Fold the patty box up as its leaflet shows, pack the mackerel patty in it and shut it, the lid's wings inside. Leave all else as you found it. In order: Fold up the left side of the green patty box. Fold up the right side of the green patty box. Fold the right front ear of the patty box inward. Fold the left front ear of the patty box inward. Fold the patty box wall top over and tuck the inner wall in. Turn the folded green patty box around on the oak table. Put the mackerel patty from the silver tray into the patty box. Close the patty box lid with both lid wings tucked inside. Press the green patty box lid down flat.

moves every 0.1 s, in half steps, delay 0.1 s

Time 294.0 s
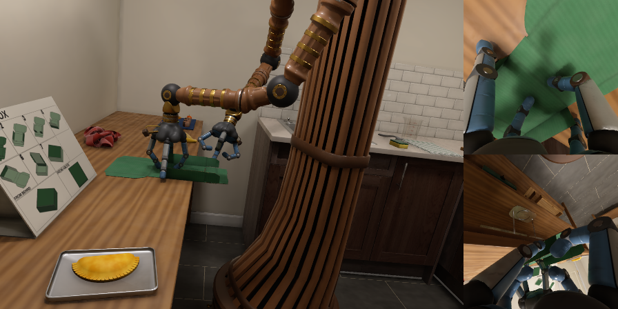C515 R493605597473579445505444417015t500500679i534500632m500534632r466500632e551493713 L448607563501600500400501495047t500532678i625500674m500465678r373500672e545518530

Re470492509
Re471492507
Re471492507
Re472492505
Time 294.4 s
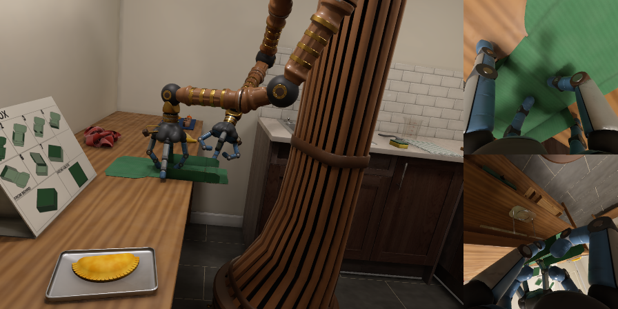C515 R493605597473579445505444417015t500500679i534500632m500534632r466500632e545491715 L448607563501600500400501495047t500532678i625500674m500465678r373500672e545518530

Re472492505
R502498496e477496503
R499500493
R498500488499502502500
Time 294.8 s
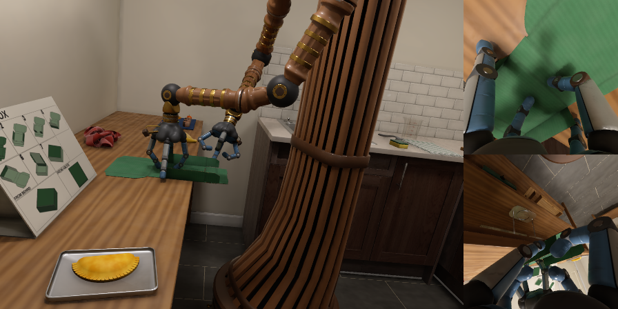C515 R493605596473579445505444417015t500500679i534500632m500534632r466500632e539490716 L448607563501600500400501495047t500532678i625500674m500465678r373500672e545518530

R499500487
R501498487
R505498489
R506498490500502500500 L505512498
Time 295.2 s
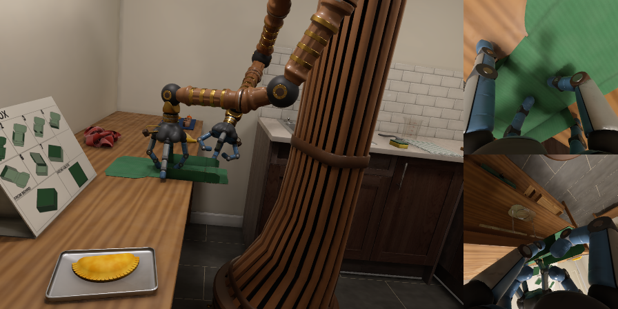C515 R492605594472579445505444417015t500500679i534500632m500534632r466500632e541492714 L448607563501600500400501495047t500532678i625500674m500465678r373500672e545518530

R507498488498510499500
R507498488496516498500e548518483
R507498488497520497500
R505498487497520497500
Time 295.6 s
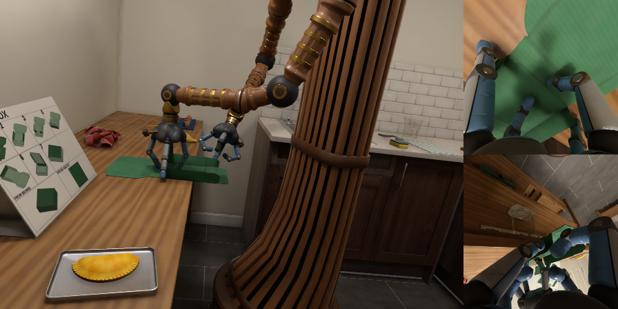C515 R493605592468578446498443418016t500500679i534500632m500534632r466500632e550495711 L448607563501600500400501495047t500532678i625500674m500465678r373500672e545518530

R504498486496518498500
R501496487496518498500
R503498488496518498500
R501498487496518498500t500501500
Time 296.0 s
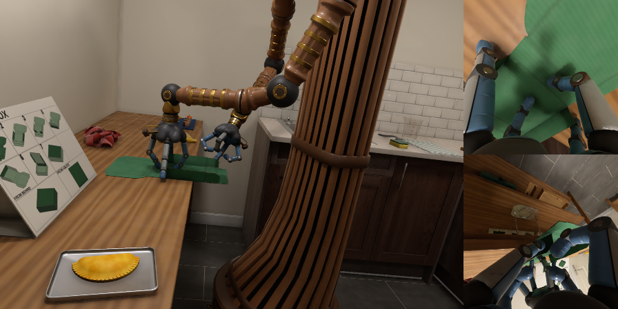C515 R494604590463577449486441421016t500499679i534500632m500534632r466500632e559498707 L448607563501600500400501495047t500532678i625500674m500465678r373500672e545518530

R502498486496520498500
R501496487497520497500
R499496487496518498500
R499498487496518498500
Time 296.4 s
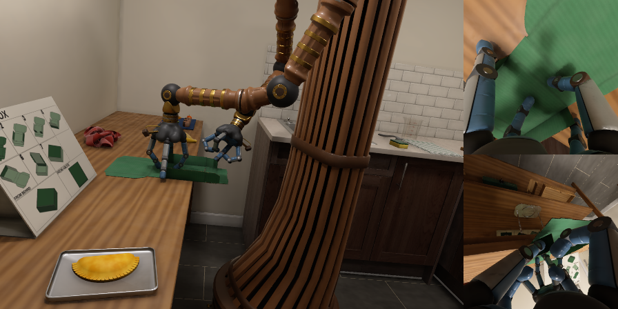C515 R493604587457577452474439425015t500500679i534500632m500534632r466500632e570501700 L448607563501600500400501495047t500532678i625500674m499465678r373500673e545518530

R498498488496520498500 Li501500500
R498498488496520498500
R496498488496518498500
R495498487496518498500
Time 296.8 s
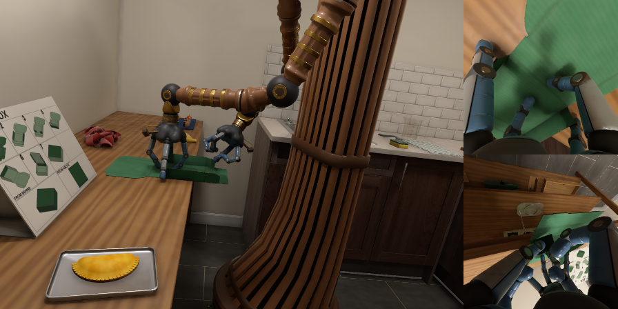C515 R492603585452576456462437432015t500500679i534500632m500534632r466500632e580504692 L448607563501600500400501495046t500532678i625500674m499465678r373500673e545518530

R494498489496518498500t500501499
R493498491494520500500 L505514498
R495500491494520500500e529506462
R495500491496518498500
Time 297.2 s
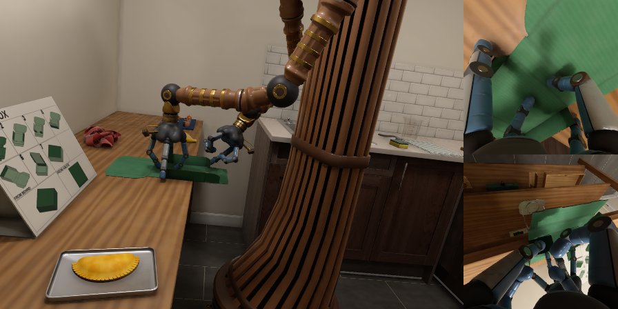C515 R491603583447575461453435440015t500500679i534500632m500534632r466500632e588506683 L448607563501600500400501495046t500532678i626500673m500465678r373500673e544518530

R490498492496518498500
R490498494496520500500
R490498494496520500500
R492498494496518500500 L507512499
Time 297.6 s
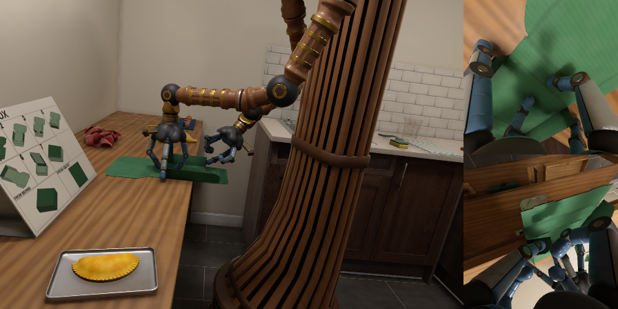C515 R488603582442574466444434450015t500500678i534500632m500534632r466500632e594507674 L448607563501600500400501495046t500532678i626500673m500465678r373500673e544518530

R492500494496518498500
R492500494496520498500
R491498496494520500500t500500501 L505514498
R490498498493520501500
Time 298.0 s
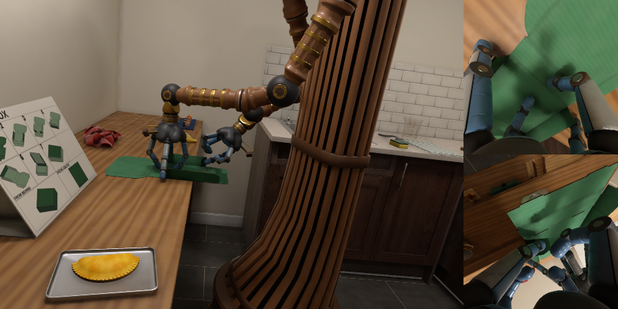C515 R486603581438574473437433461015t500500678i534500632m500534632r466500632e599508665 L448607563501600500400501495046t500532678i626500673m499465678r373500673e544518530

R490500498496520500500
R489500500496518500500t500499500
R491500501496518500500
R493500501496518500500t500498501e510500465
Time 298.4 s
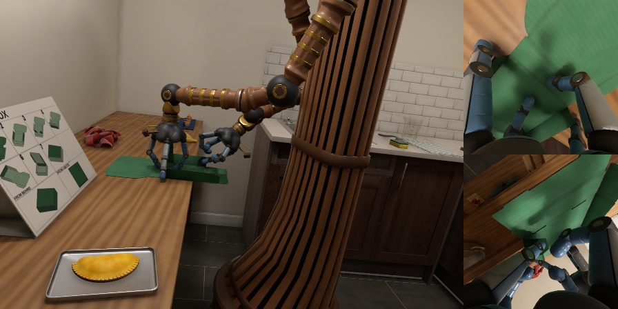C515 R483603581434572480432431476015t500500679i534500632m500534632r466500632e604508653 L448607563501600500400501495046t500532678i626500673m499465678r373500673e544518530

R492500503497516501500t500500499
R492500503497510501500t500500499e498504490
R493502506t500500499
R497502503t500500499
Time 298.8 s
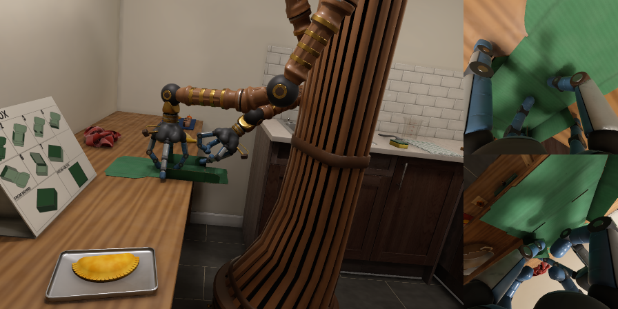C515 R481603582432572485430430484016t500500679i534500632m500534632r466500632e604509650 L448607563501600500400501495046t500532678i626500673m499465678r373500672e544518530

Rt500501500
hold
Rt500501500
hold
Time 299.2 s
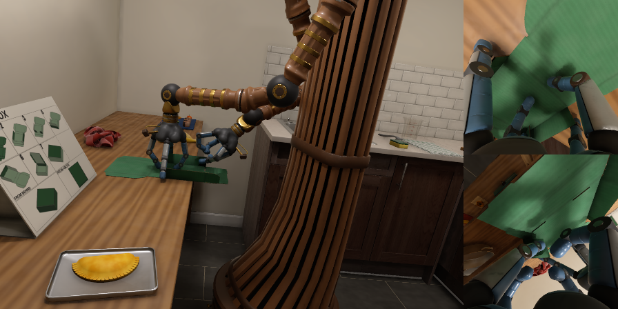C515 R481603582432572484430430484015t500500678i534500632m500534632r466500632e604509650 L448607563501600500400501495046t500532678i626500673m499465678r373500672e544518530

Re494502510
Re486504522
Rt500499501e479506528
Re479506530
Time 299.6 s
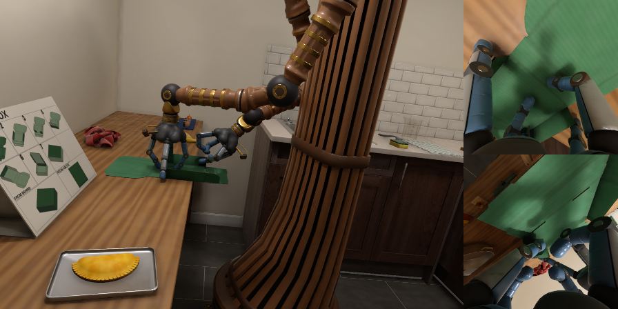C515 R481603582432572484430430484015t500500678i534500632m500534632r466500632e601510654 L448607563501600500400501495046t500532678i626500673m499465678r373500672e544518530

Re477506529
Re477506529
Re475506529
Re475504529
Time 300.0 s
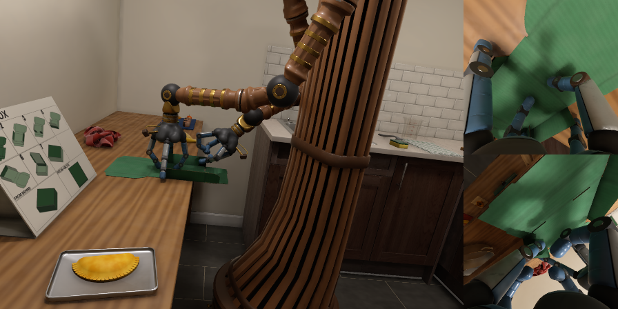C515 R481603582432572484430430484015t500500679i534500632m500534632r466500632e597511659 L448607563501600500400501495046t500532678i626500673m499465678r373500672e544518530

Re474504526
Re474504526
Re474504526
Re472504525
